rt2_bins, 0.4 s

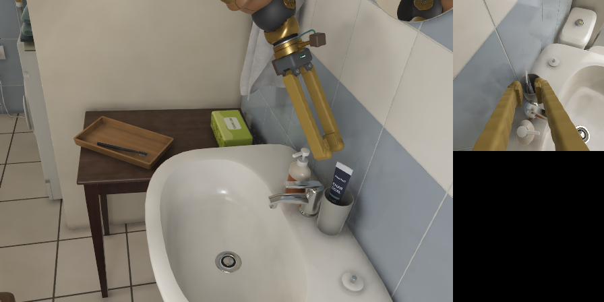R 1071 -11 1017, 34 -54 -77, -85 -53 0, 25. Camera 620 -683 1539, 25 77 -59, 97 -24 9

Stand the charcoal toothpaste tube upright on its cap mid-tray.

0 138 114 107 128 128 126 207
